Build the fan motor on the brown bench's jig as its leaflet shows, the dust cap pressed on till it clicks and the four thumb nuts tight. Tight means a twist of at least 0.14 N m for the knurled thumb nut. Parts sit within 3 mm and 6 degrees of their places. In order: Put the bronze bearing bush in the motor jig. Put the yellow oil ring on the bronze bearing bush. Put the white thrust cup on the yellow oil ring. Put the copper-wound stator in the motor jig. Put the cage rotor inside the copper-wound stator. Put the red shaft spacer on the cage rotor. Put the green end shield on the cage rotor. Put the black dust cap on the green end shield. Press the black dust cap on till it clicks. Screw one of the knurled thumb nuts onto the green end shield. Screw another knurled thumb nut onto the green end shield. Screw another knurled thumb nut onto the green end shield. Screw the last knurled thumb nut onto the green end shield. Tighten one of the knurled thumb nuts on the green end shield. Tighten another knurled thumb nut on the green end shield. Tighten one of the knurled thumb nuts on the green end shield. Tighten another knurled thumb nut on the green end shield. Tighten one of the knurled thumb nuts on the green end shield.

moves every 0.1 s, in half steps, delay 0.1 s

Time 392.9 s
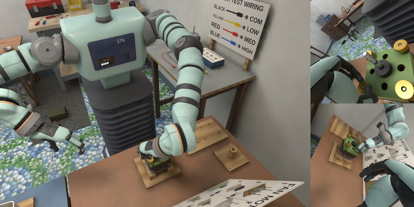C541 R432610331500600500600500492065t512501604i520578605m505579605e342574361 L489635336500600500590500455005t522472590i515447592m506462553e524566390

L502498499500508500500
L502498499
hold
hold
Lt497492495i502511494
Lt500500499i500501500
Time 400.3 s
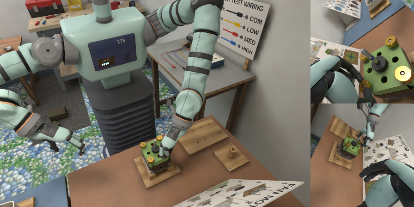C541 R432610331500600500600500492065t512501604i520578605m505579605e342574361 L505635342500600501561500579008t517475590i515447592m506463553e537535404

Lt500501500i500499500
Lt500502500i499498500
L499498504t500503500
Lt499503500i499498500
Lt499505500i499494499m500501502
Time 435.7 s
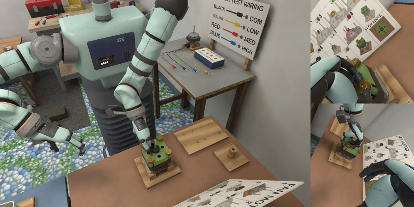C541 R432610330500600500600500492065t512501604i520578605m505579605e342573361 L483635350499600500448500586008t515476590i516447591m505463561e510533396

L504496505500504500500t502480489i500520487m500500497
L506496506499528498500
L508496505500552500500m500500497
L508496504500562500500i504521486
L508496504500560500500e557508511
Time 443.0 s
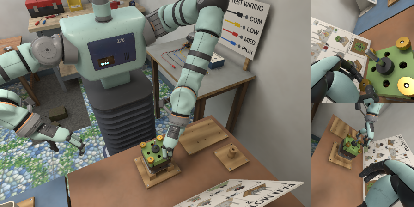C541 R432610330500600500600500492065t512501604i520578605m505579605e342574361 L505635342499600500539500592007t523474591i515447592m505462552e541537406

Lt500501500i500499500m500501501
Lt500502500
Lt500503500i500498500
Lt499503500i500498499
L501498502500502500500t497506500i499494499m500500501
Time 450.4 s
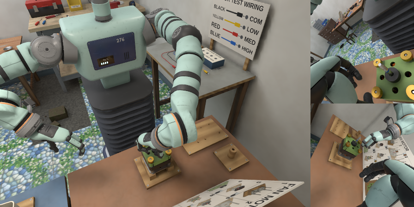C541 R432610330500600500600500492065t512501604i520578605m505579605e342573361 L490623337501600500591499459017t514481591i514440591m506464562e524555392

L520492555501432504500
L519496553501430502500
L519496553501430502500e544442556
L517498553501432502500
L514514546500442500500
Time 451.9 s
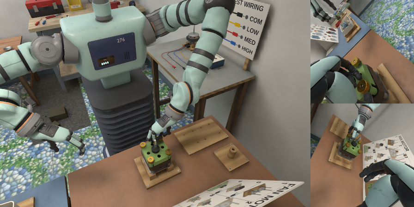C541 R432610331500600500600500492065t512501604i520578605m505579605e342573361 L497635357500600500585500553017t514481591i514440591m506464562e547538409

Lt500495500i500505500
hold
Li500505500
Li500505500
Lt501498500i501505500
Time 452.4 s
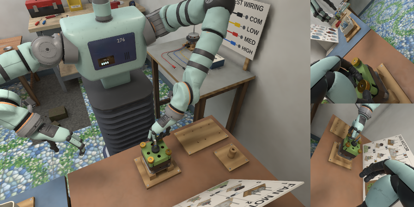C541 R432610330500600500600500492065t512501604i520578605m505579605e342573361 L497635357500600500585500553010t514477591i514445592m506464562e547538409

Lt500499499i500503499
L503496501t501490495i502510494m500500498
L504496501500504500500t502483491i504517489m500500497
L504496501500528500500t502481490i504519488
L503496501500552500500t502479489i504521487m500500497
L501496502500562500500m500500497
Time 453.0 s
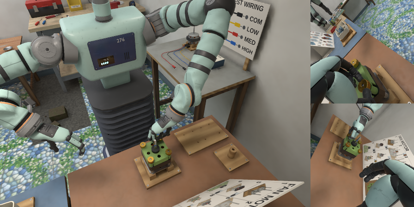C541 R432610330500600500600500492065t512501604i520578605m505579605e342573361 L498635357500600500592500540008t516475590i515447592m506464559e548540409

L501498502500560500500i505521486
L499498504500538500500t498480488i505522485m500500497
hold
hold
L500498506498520501500m500500498
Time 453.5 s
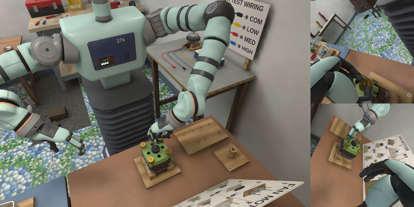C541 R432610330500600500600500492065t512501604i520578605m505579605e342573361 L498635357500600501600500507007t519474591i515447592m506464556e548546406

L500498506500540500500
L500498506500546500500
L500498506500544500500
L501498508500528500500t496481488i505522484m500499499
hold
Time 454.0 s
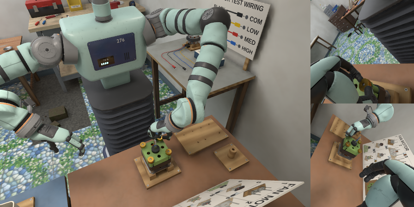C541 R432610330500600500600500492065t512501604i520578605m505579605e342573361 L497635357500600501596500473006t520474591i514447593m506464554e544549403

hold
Lt496485492i504518489
Lt498495498i501507497
Lt500501500i500499500
Lt501501500
Lt501502500i500498500
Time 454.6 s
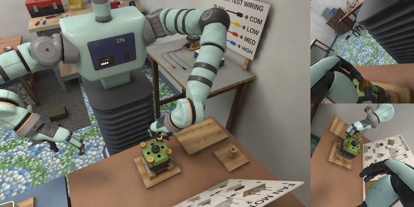C541 R432610330500600500600500492065t512501604i520578605m505579605e342573361 L497635357500600501596500472008t519474591i514446593m506463553e544549402

Lt501503500i500498499
Lt499506501i499494499m500501502
Lt496506500i499494499m500501505
L501498502t495504499i499496499
Li500499500m500500505
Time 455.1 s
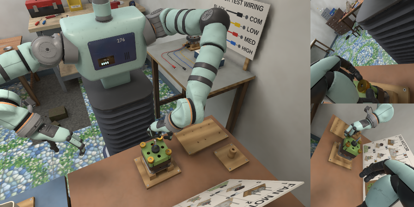C541 R432610330500600500600500492065t512501604i520578605m505579605e342573361 L497635357500600501596500472014t520479591i514441592m506463554e544550402

L501494504t497500500m500500505
L501476504500498500500t498500500i500501500
L501458502500492500500
L499452503500472500500
L499452504500450500500
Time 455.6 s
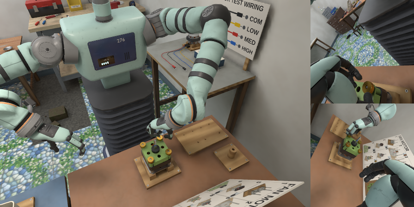C541 R432610330500600500600500492065t512501604i520578605m505579605e342573361 L498631357500600501597500474017t514481591i514440592m506464562e544546404

L501456504500440500500m500500501
L501462504500440500500
L501470504499454503500
L501478504499468503500
L501488502500482500500
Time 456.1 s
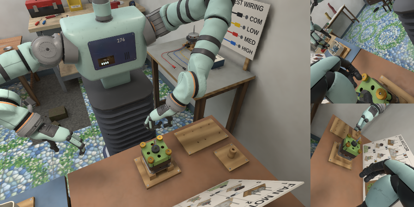C541 R432610331500600500600500492065t512501604i520578605m505579605e342573361 L497620357500600500597500523017t514481590i514440592m506464563e548534413

hold
hold
hold
L493496481500494500500
L482498456500486500500
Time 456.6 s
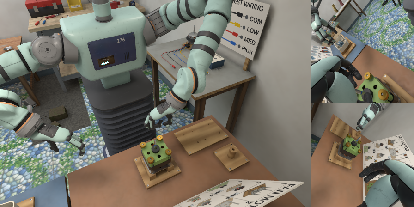C541 R432610330500600500600500492065t512501604i520578605m505579605e342573361 L497619357500600500595500532017t514481590i514440592m506464563e548532414

L472500429500478500500
L467502414500472500500
L472520427498474501500
L480538452497482499500
L494550477
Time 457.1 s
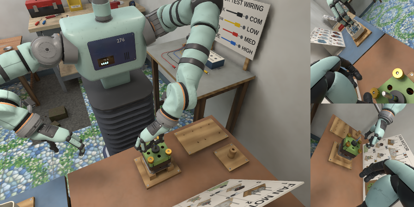C541 R432610330500600500600500492065t512501604i520578605m505579605e342573361 L490623337500600502586500551017t514481590i514440592m506464563e537536403

L501556496496496501500
L503546501496498501500
L501532504
L499516503
hold
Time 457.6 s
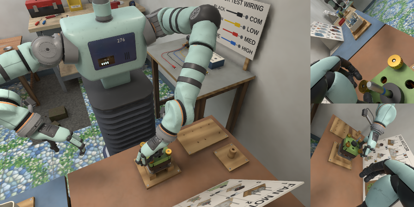C541 R432610330500600500600500492065t512501604i520578605m505579605e342573361 L490635335499600500585500553017t514481590i514440592m506464563e535546398

hold
hold
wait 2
L501498504
L502496506
hold
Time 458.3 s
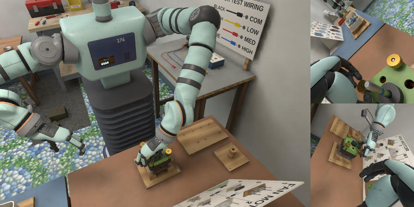C541 R432610330500600500600500492065t512501604i520578605m505579605e342573361 L489636335500600500585500553017t514481590i514440592m506464563e535547398

hold
L501498502
hold
Lt501495500i501505500
hold
Li501505500
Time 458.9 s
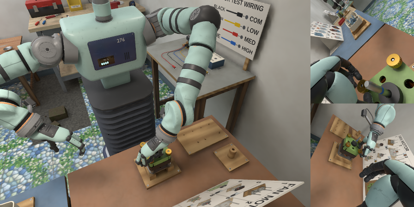C541 R432610330500600500600500492065t512501604i520578605m505579605e342573361 L490635335500600500585500553016t514481591i514441592m506464563e535547398

Li500505500
Li500505500
Lt499503500i500501500
Lt500495497i501507496m500500498
Lt501486493i503514491m500500497
Lt502480490i504519487
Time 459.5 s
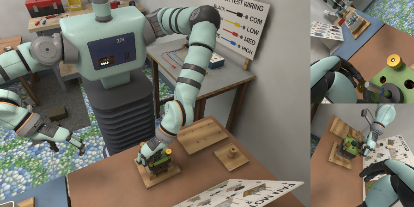C541 R432610330500600500600500492065t512501604i520578605m505579605e342573361 L489635335500600500585500553010t514478590i515447592m506464562e535547398

Lm500500497
Lt502484493i504518490m500500497
L503496501t501488495i502514493
L504496501500512500500t501492497i502511495m500500497
L504498501500530500500t501489495i503513493
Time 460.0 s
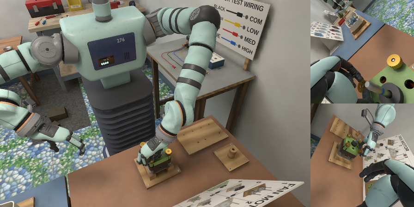C541 R432610331500600500600500492065t512501604i520578605m505579605e342573361 L489635335500600500585500553008t515475590i515447592m506464558e535547398

L503498501500542500500t500487494i503515492m500500497
L501498504500548500500t500485493i503517490
L501498504500548500500t500483491i502518488
L501498504500548500500t499481490i503520486m500499499
L503496501498536501500t499481489i505521485m500499499
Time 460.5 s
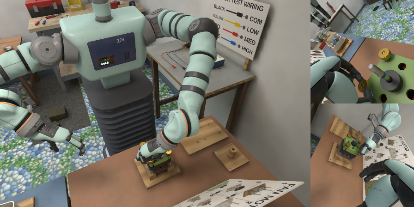C541 R432610330500600500600500492065t512501604i520578605m505579605e342573361 L490635335500600501599500513007t518475590i515447592m506464554e534554396

L501498504498518501500
Lm500499499
hold
L502498506500500500500
L502498506500510500500
L502498506500530500500
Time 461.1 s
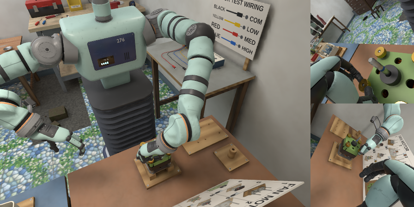C541 R432610330500600500600500492065t512501604i520578605m505579605e342573361 L490635335500600500600500501008t520475590i515447592m506462553e532557394

L502498506500542500500t495481489
L501498504500546500500
L501496504500536500500
L501498502498518501500
hold
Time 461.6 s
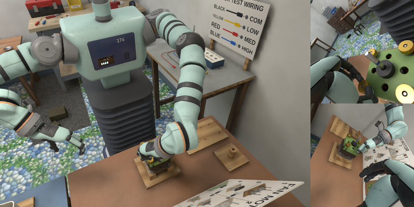C541 R432610331500600500600500492065t512501604i520578605m505579605e342573361 L489635336500600501595500469007t521474591i515447592m506462553e524564391

hold
Lt493482488i505522484
Lt497490495i502512493
L503498501500500500500t500499500i500501500
Lt500501500i500499500
Lt500502500i500498500
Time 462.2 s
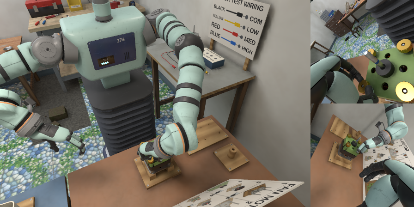C541 R432610331500600500600500492065t512501604i520578605m505579605e342573361 L489635335500600501594501467007t522474591i515447592m506462553e524564391

Lt499503500i500498500
Lt499504500i500498500
Lt496508500i499492499m500501504
Lt494511500i498487498m500502506
L499496504t494509500i499491499m500502506
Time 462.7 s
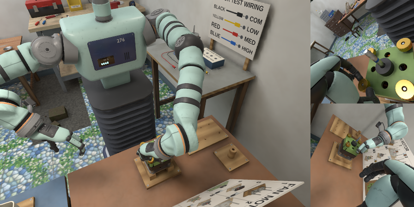C541 R432610330500600500600500492065t512501604i520578605m505579605e342573361 L490635335500600501594500467014t521479591i514442592m506462553e524564391

Li500496500m500500505
Lt497502500m500499504
Lt498500500i500501500
L501484504
L501460504
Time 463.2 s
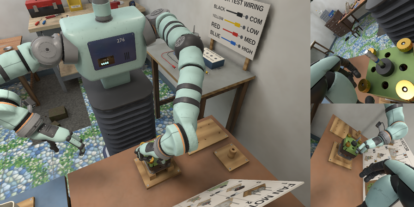C541 R432610330500600500600500492065t512501604i520578605m505579605e342573361 L489635335500600501594500467026t514487591i513434592m506463561e524564391

L502432506
L503408509500496500500
L518410527500480500500
Re505504496 L538434559500454500500e582404562
L550454580500436500500
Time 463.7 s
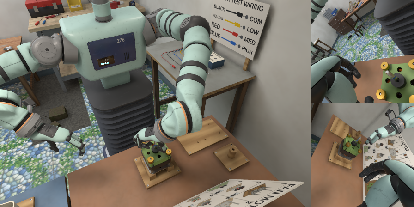C541 R432610330500600500600500492065t512501604i520578605m505579605e342573361 L491617337500600500596500473026t513487591i513434591m506463562e530549395

L553466587503430501500
L553470587503428501500
L550472586503428501500
L550472586501430502500
L551472584500430500500
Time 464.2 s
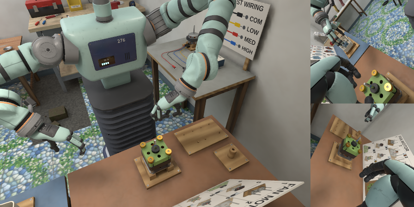C541 R432610331500600500600500492065t512501604i520578605m505579605e342573361 L505608359500600500592500538026t513487591i513434591m506463562e551525423

L546476575502438499500
L536482557504452499500e501468568
L523490534502472499500e513494542
L511496513502488499500
hold
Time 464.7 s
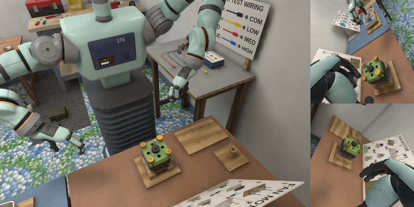C541 R432610331500600500600500492065t512501604i520578605m505579605e342574361 L516603376499600499562501578026t513487591i513434591m506463562e554513446

hold
hold
hold
hold
L499498504
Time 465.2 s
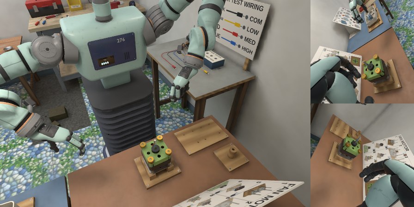C541 R432610330500600500600500492065t512501604i520578605m505579605e342573361 L516603376500600501561500579026t513487591i513434591m506463562e553513446

hold
hold
hold
hold
hold
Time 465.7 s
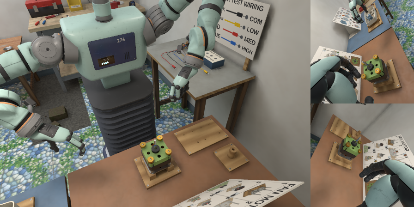C541 R432610330500600500600500492065t512501604i520578605m505579605e342573361 L516603376500600501561500579026t513487591i513434591m506463562e553513446

hold
hold
hold
hold
hold
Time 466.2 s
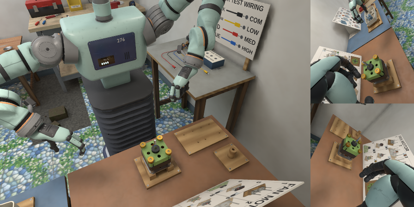C541 R432610331500600500600500492065t512501604i520578605m505579605e342573361 L516603376500600501561500579026t513487591i513434591m506463562e553513446

done
